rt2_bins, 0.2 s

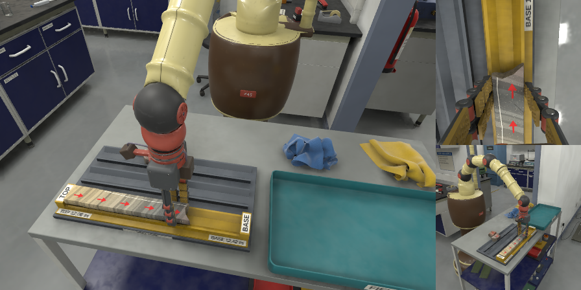R 765 -132 59, -1 1 -100, 100 -2 -1, 47. Base. Camera 1110 5 583, -74 -9 -67, -15 99 3

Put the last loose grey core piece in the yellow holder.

0 128 127 126 128 128 128 183 128 128 128
